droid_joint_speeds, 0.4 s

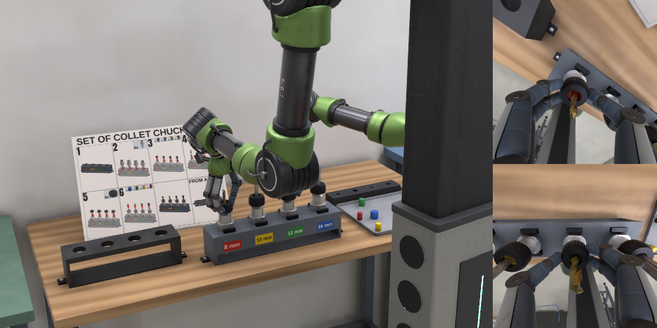R joints -20 6 90 36 -81 113, 483 -10 970, -1 -2 -100, -6 -100 2, 33, tips 0 -26 145, 12 24 146, -12 24 146. L joints 1 3 94 37 -83 110, 509 168 969, 0 1 -100, 36 -93 -1, 33, tips 0 26 144, 12 -25 146, -12 -24 146. Torso joints 821. Base. Camera -957 954 1690, 81 -47 -35, -51 -86 -3

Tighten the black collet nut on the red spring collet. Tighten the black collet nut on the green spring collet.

[-0.24, -0.14, 0.17, -1.09, 0.61, 1.94, 0.86, 0.000, 0.000, 0.000, 0.000, 0.000, 0.000, 0.000, 0.000, 0.000, -0.05, 0.30, -0.38, -0.13, -0.93, -1.32, 0.86, 0.000, 0.000, 0.000, 0.000, 0.000, 0.000, 0.000, 0.000, 0.000, 0.000, 0.000, 0.000, 0.000]
